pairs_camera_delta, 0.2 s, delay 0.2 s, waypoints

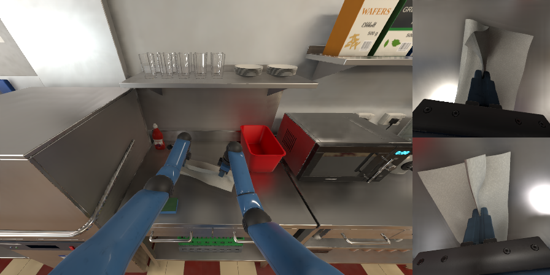R 90 220 825, -22 74 64, -36 55 -76, 3. L -152 172 896, -15 74 66, 35 -58 74, 3. Camera 714, 0 -82 -58

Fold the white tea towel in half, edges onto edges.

R: position x=-10 y=-21 z=+4 rotation rx=+0.3 ry=+0.0 rz=+0.2 grip=-1 | L: position x=-5 y=-6 z=+8 rotation rx=+4.7 ry=+0.1 rz=+0.0 grip=-3
